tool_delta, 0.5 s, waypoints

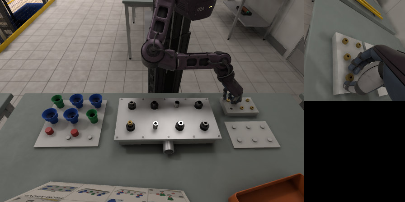R 365 547 516, 0 100 1, 84 0 -55, 22, tips 13 22 105, 20 56 105, 5 57 105, -8 34 55, -18 33 50. Base. Camera 583, 2 74 67, 100 -3 0

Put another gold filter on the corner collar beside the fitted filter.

R500500500500500500478t500508500i500490500m500491500r500500500l500500499 B500500500
